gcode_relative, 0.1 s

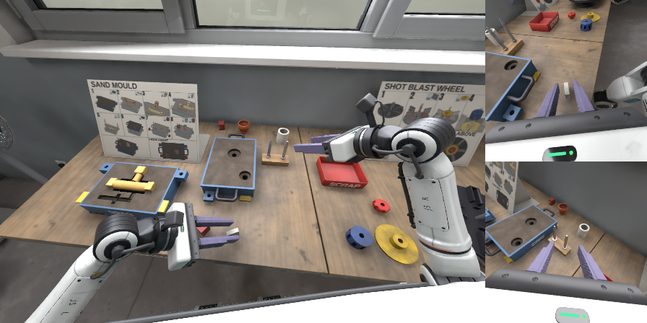R 504 -249 167, 70 30 -64, 40 -92 0, 60. L 306 9 46, 17 -75 -64, -97 -23 0, 36. Base. Head -6 48. Camera 148 -8 513, 66 -7 -75, -10 -99 0

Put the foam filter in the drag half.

T2 G91 G1 X-0.3 Y-1.4 Z-2.0
